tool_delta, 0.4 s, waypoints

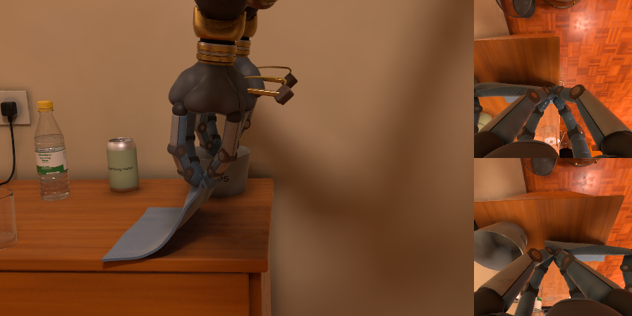R -33 237 1025, -13 99 1, -78 -10 -61, 5, tips 0 -6 181, 6 5 182, -3 18 175, -13 2 176. L -57 237 840, -13 99 2, 61 9 -79, 14, tips 0 11 179, 5 -2 179, 1 -23 177, -16 -4 178. Camera 369, -1 24 97, 100 3 0

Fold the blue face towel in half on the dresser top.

R511505429494495497495t500519489i471495482m503487493r515498490 L499514428505494497486t500483490i478502484m499517491r521504488
